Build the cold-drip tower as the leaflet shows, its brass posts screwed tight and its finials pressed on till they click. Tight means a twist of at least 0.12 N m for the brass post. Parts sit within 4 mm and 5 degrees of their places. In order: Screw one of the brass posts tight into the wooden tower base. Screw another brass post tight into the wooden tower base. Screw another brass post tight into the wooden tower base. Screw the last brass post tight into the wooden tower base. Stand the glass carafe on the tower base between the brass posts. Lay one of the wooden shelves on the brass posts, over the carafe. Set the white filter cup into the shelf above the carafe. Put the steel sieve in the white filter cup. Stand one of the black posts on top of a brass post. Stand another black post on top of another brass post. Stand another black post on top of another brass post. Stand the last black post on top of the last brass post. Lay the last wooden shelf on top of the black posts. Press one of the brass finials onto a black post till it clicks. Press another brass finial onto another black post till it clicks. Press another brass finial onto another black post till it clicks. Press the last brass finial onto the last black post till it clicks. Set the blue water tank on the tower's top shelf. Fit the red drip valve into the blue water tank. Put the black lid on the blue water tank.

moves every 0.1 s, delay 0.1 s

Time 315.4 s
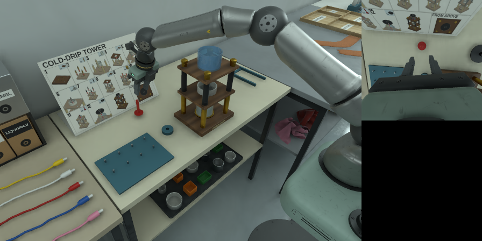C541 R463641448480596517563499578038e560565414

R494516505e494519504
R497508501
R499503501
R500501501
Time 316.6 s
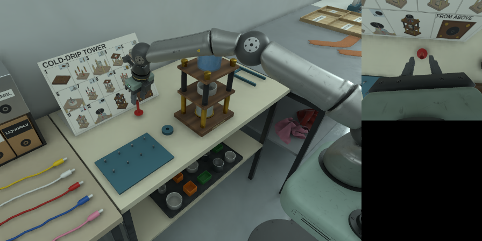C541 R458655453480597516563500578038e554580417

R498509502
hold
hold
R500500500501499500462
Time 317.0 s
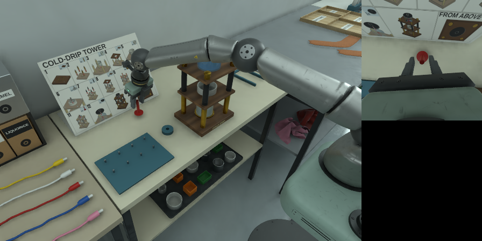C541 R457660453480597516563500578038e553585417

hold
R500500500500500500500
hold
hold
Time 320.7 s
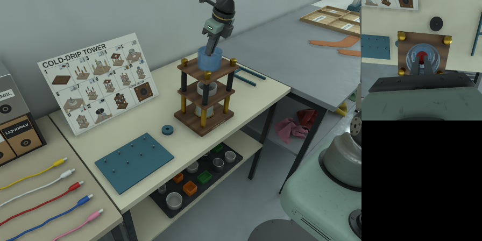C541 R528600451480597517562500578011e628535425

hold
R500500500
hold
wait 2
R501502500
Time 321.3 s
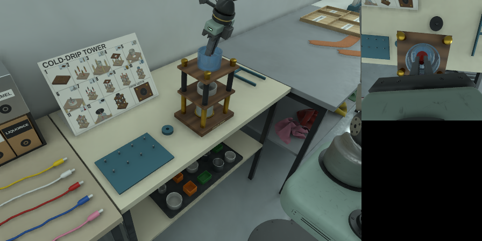C541 R528601451480597516562500578011e628535425

R502504500500500501500
R502505501
R500504500
R499504500
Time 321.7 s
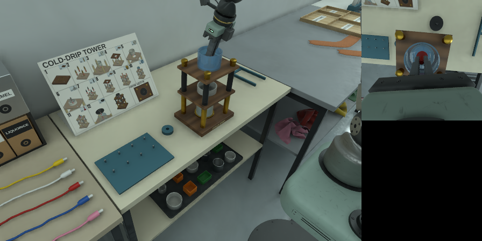C541 R529602452479596516562500578011e629536426

R500504500
R500504500
R500504500
R500505500
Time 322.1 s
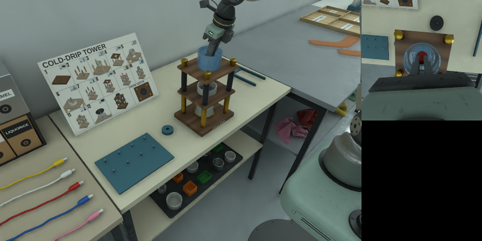C541 R528604451479596517562500578011e629536426

R500505500
R500504500
R500504500
hold
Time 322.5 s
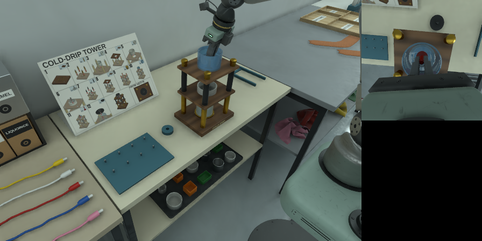C541 R529606451479596517562500578011e629537426

hold
R500500500
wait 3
R500500500500500500515
R500500500500500500513
hold
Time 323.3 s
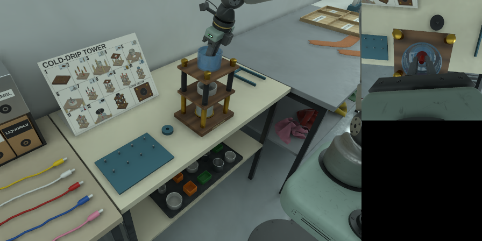C541 R529606451479596517562500578026e629537427

hold
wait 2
R502488498
R505476497
R509471497498503500500
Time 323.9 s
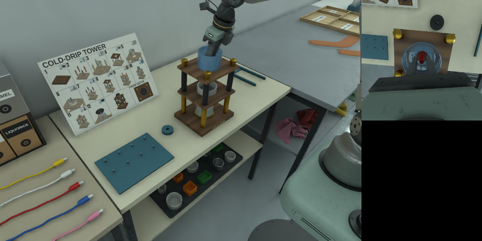C541 R529604451479596516562500578024e629536426

R512472500496507500500
R515480506495511501500
R517489511493514501522
R517495515492516501500
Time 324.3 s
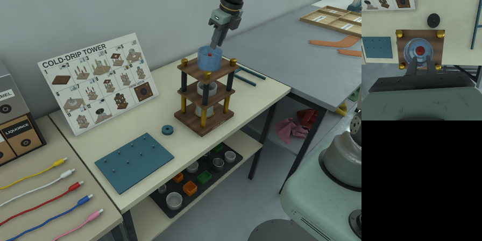C541 R534593451480597514570504571024e633533422

R515498516492516501500
R515499516492516501500
R514500515492516501500
R512500514493516501500
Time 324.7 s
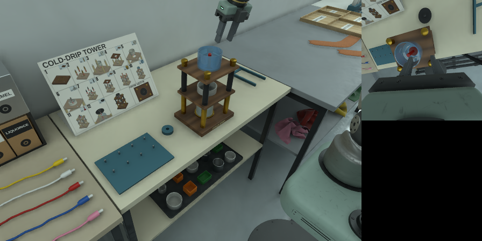C541 R541591458481598507585513551046e637534423

R511501514493516501500e502500500
R510502514492516501500
R508503515492516501500
R507506516492516501500
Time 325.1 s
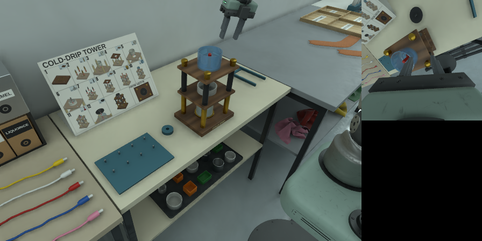C541 R546591464480598500594520527046e638535424

R506508515493516501500
R504510515493516501500e501511511
R502512515492516501500e502516516
R500515516492516501500e500516515
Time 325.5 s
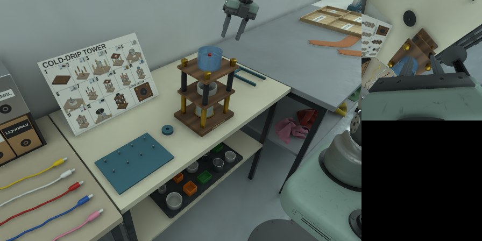C541 R549595471477597494597523500046e639539428

R497517515493516501500e497514513
R493520514493516501500e496518516
R491523514492516501500e497522518
R489525513492516502500e495520516
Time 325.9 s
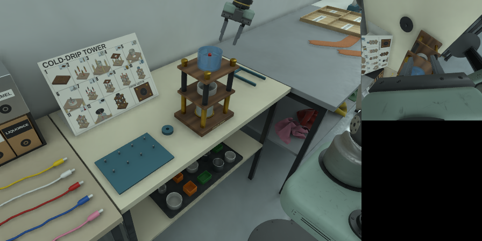C541 R547604478473596487593522470046e637549437

R488527512493516501500e493517513
R485529512493516501500
R482531512493517501500e490523516
R481534512493517501500e491529517
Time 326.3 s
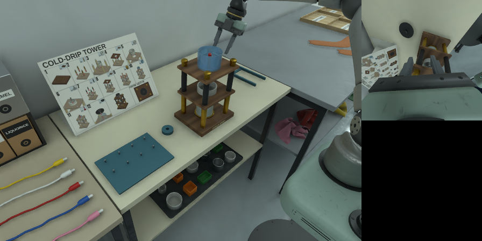C541 R541614483469594484583519448046e634555442

R481536512493516502500e489527515
R481536513492516502500
R482535514492516501500
R482536517493516501500
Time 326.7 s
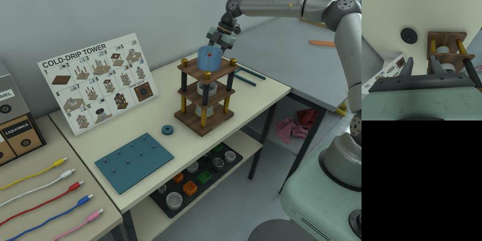C541 R533630488462591481567513427046e629567448

R480537517493516502500
R478539516493515502500e482537511
R477540514494514501500e480537509
R479536509496511501500
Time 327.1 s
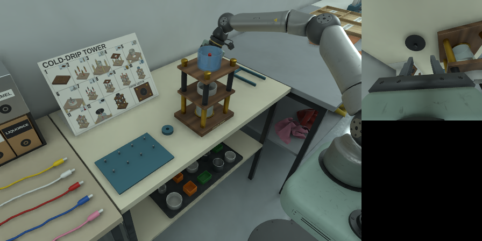C541 R524647496456588480547504412046e620581453

R483530504498507501500
R489520500499503500500
R494511499
R497504499
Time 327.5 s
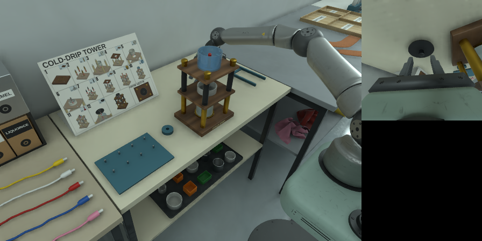C541 R516660498454586481537499407046e613591455

R499502500
hold
hold
hold
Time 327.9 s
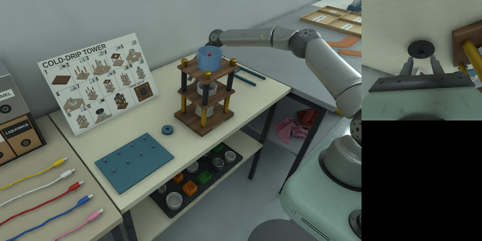C541 R515661498454587481537500407046e613592455

R496506499500501500500
R492512497
R490515496
R491513497
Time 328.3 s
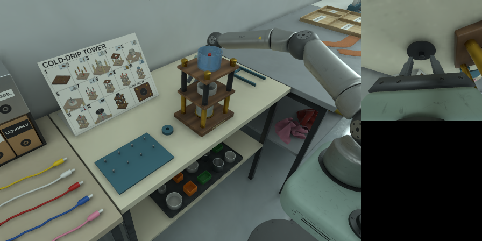C541 R513665497453587482536500407046e611593455

R495510498
R498506499
R498503499
hold
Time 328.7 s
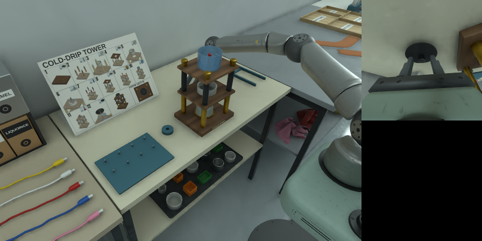C541 R511668496453587482536500407046e609596455

hold
R500500500501500501463
hold
R500500500500500500500
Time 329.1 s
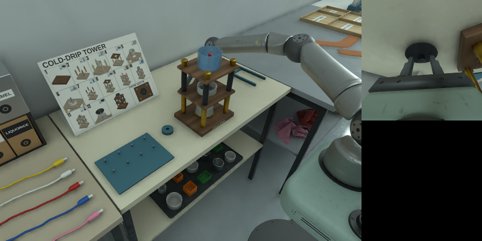C541 R511669496453586482536501407028e609596455

hold
hold
hold
R501488500
R501474500
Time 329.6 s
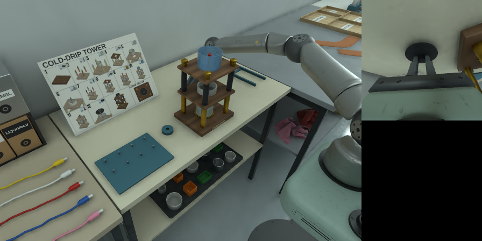C541 R511669496453586482536500407018e609596455

R504462502
R507455504500499500500
R512451504500498500500
R515450503499497500500
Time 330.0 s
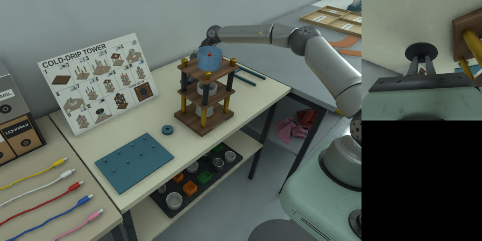C541 R512653497453586482536501407018e611588454

R518450504499497500500
R519450505500497500500
R517451503500497500500e507483496
R516451501500497500500e507485496
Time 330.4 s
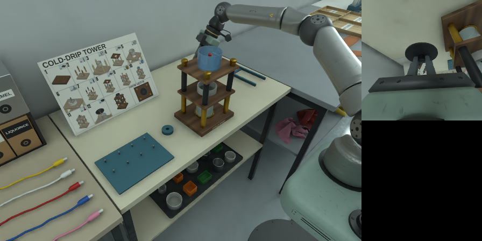C541 R520631499454586480540500409018e616578452

R517450496500496500500
R518450489500496500500
R514454480499495500500
R508459471499494500500e512480492
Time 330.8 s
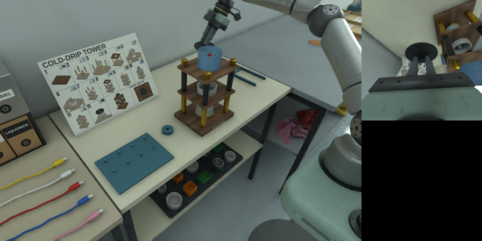C541 R528609497455586478545501411018e620569449

R503464461500493500500e515483493
R501468454500493500500e517482491
R499474450500493500500
R497480448499493500500e513488493
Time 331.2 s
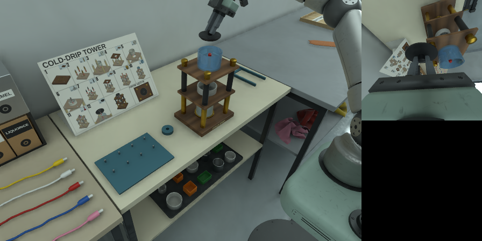C541 R530592480457586474554501416018e627561445

R496484449499493500500e510495497
R495488453499493500500e507495497
R495498459500494500500
R496508468500496500500
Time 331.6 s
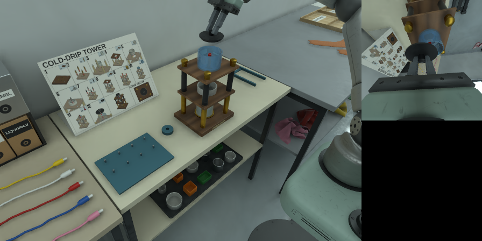C541 R529585458460586469562500422018e633556442

R498511483499498500500
R499510495
R499508500
hold
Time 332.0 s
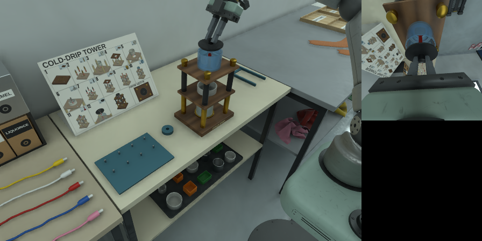C541 R527589449462586467565500424018e634556442

hold
hold
R500501501
R500503502
R500504502501499500500
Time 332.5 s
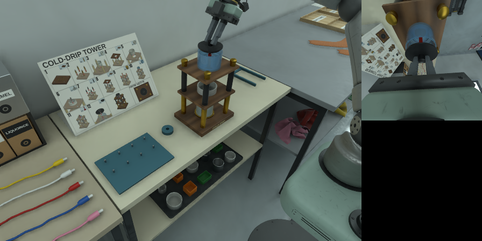C541 R527590450462586467565500424018e635556443

R500504500
R500504499500500500500
R501505500
R501505500
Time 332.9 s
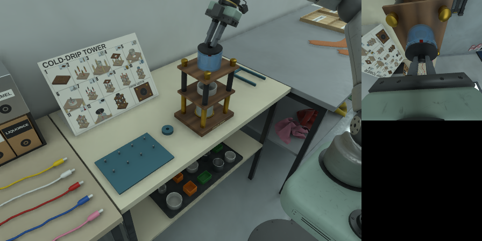C541 R527592450462587468566501425018e635557443

R501504500
R500504500
R500505500
R500504500
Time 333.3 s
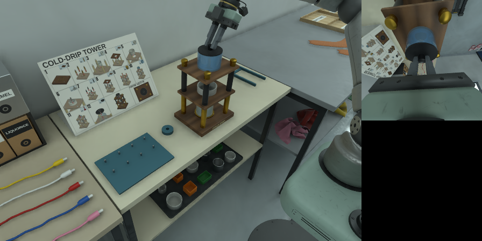C541 R527594450462587467566501425018e635558443

R500500500
hold
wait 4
R500500500500500500517
hold
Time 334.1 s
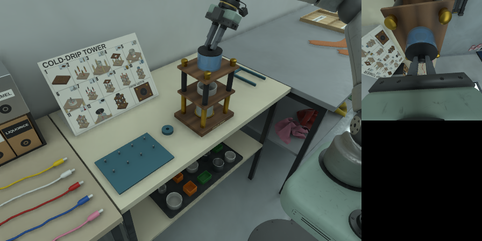C541 R527594450462587467566501425018e635558444

hold
hold
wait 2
R504491504
R509481507
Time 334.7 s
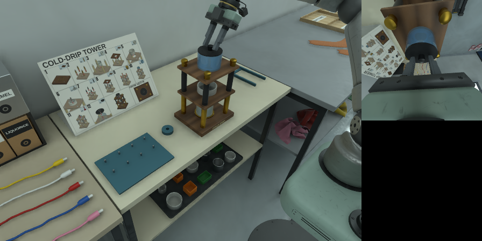C541 R528594450462587467566501425035e635558444

R517472505
R522468500
R526471487
R528477476500500499540e526496492
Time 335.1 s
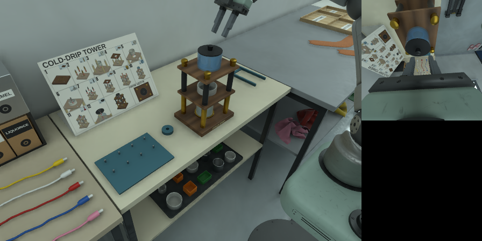C541 R536581451462586468566501425035e639554441

R529481471500500499540e528500493
R528484472500500500536
R525486475
R520489480
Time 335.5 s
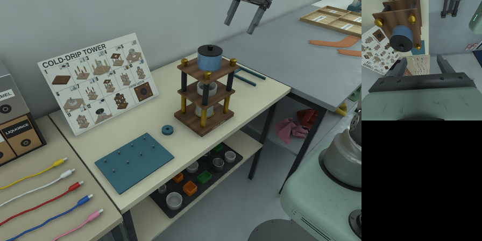C541 R548573439462587469565501424080e652552436

R513493487
R507496491
R503499496
R501500498
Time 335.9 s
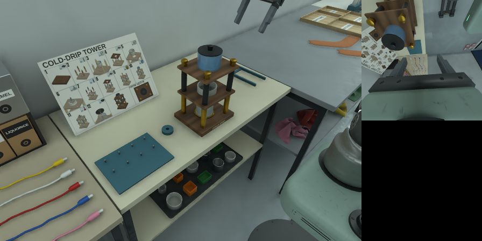C541 R553570433462587468565501424080e658551433

hold
hold
hold
hold
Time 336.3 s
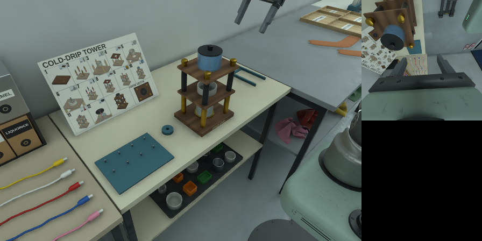C541 R553570433462587468566501425080e658551432

hold
hold
hold
hold
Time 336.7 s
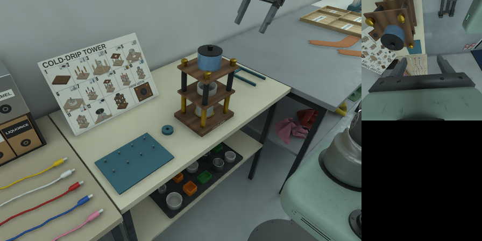C541 R553570433462587468566501425080e658551433

done
